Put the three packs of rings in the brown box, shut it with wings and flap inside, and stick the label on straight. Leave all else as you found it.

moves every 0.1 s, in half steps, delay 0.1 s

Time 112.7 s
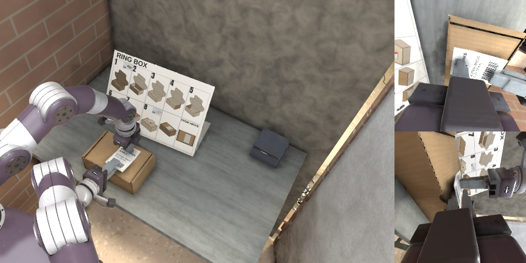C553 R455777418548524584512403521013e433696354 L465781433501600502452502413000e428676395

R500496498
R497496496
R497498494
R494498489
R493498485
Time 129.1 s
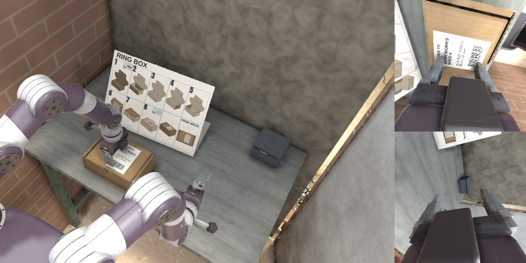C553 R529755385539542582518409538094e493664326 L455781427502600504451504413074e424668393

hold
L498500498
L498504498
L498506498
L498508500
hold
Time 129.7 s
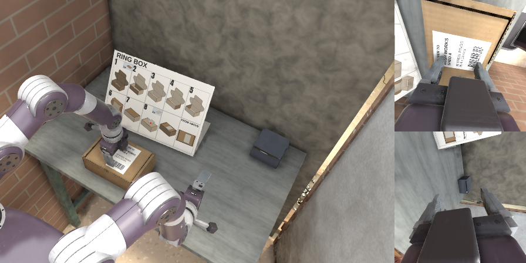C553 R529755385539542582518409538094e493664326 L455781427502600504451504413074e424669394

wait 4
L498506500
hold
hold
L498498500
L498486500
L496466501
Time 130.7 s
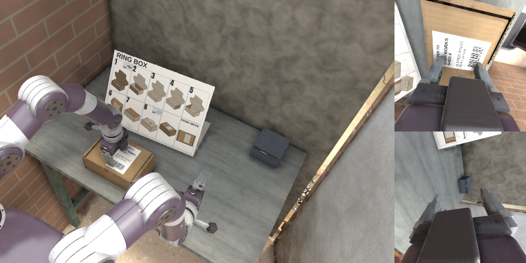C553 R529755385539542582518409538094e493664326 L455781427502600503451503413074e424669394

L490450502502498498503
L476452502500498498503
L462462505498500498500
L448472507497502496500
L441478509497502494504
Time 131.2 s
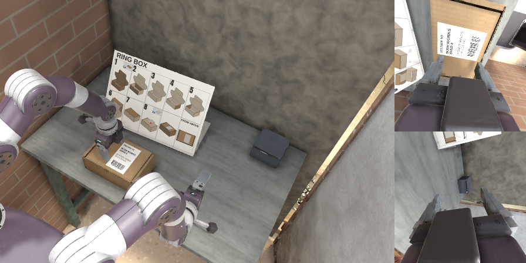C553 R529755385539542582518409538094e493664326 L450771428503600503452505413077e418661391

L436480507495500495500
L438478503495500497500
L438480503495500497500
L438480503495502497505
L438480503495502497500
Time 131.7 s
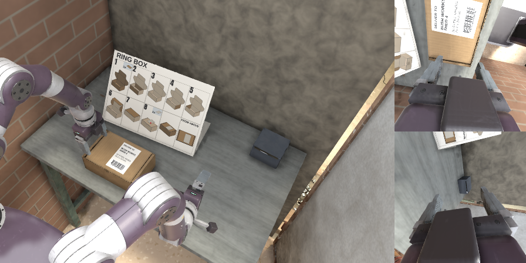C553 R529755385539542582518409538094e493664326 L436766430508600500451504413081e407654392

L438480505495500497500
L436482507495500497500
L436480507497502496505
L436480507497502496500
L438478507495500497500
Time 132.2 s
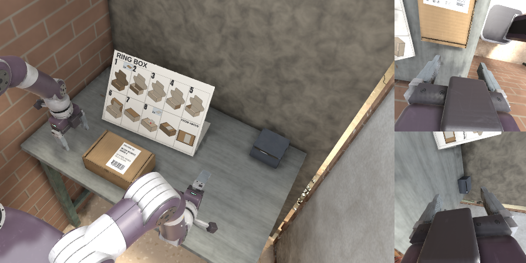C553 R529755385539542582518409538094e493664326 L418761431512599496450503413091e396650392

L440478507495500497500
L444480506498500498503
L458486503498500498500
L474492501
L488496500
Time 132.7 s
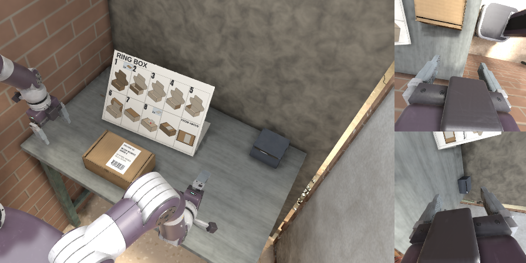C553 R529755385539542582518409538094e493664326 L404756433516598493450502413094e386648392

hold
hold
L500498498
hold
hold
